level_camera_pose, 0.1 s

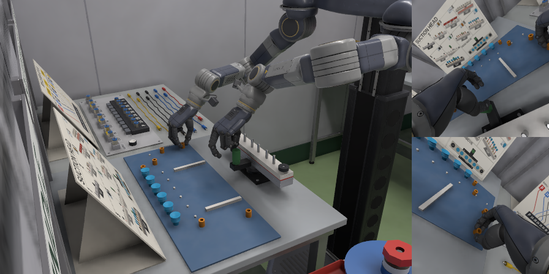R -105 606 1175, 0 100 0, -90 0 -44, 7, tips 15 34 124, 23 57 125, 6 55 125, -10 43 55, -22 42 51. L 43 536 982, 0 100 0, 90 0 43, 37, tips 19 -23 124, 23 -75 125, 7 -76 125, -10 -40 66, -21 -39 60. Base. Camera 625, -2 45 90, 100 3 0
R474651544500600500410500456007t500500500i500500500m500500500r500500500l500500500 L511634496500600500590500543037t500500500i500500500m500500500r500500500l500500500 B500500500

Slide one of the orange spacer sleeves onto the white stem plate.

R474651544500600500410500456000t500508498i500495498m500497499l501500500 L513634494500600500590500543043t496507501m500499500l501500499
